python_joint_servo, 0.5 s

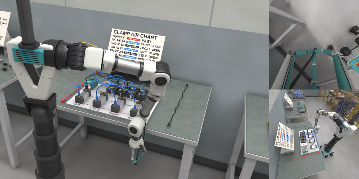R joints 62 74 -135 98 -153 22 152, 192 -480 629, 14 -3 -99, -25 97 -7, 3, tips 0 -8 200, 7 4 199, -7 5 200. Torso joints 456. Base. Camera -1025 -636 1803, 86 14 -48, 18 -98 5
arm.servo_j([1.082, 1.288, -2.360, 1.703, -2.678, 0.378, 2.645])
arm.gripper.move(0.003)
arm.move_thumb(0.000, -0.008, 0.200)
arm.move_index(0.007, 0.004, 0.199)
arm.move_middle(-0.007, 0.005, 0.200)
torso.move(0.456)
base.move(0.000, 0.000, 0.000)

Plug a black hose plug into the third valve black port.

arm.servo_j([1.287, 1.367, -2.520, 1.751, -2.469, 0.373, 2.399])
arm.gripper.move(0.000)
arm.move_thumb(0.000, 0.002, 0.196)
arm.move_index(-0.002, -0.001, 0.196)
arm.move_middle(0.003, -0.002, 0.195)
